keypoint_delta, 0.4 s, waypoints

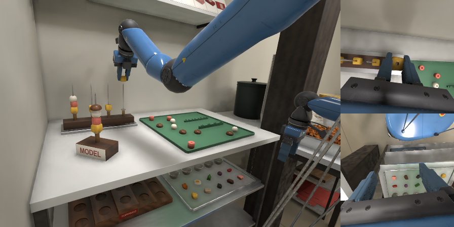R 497 312 636, -4 100 6, -78 0 -62, 94. L -219 58 826, -26 82 51, 90 0 45, 25. Camera 1129, 2 26 97, 100 -6 0

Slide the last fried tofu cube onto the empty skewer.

R500500500 L501576501492499498502499500
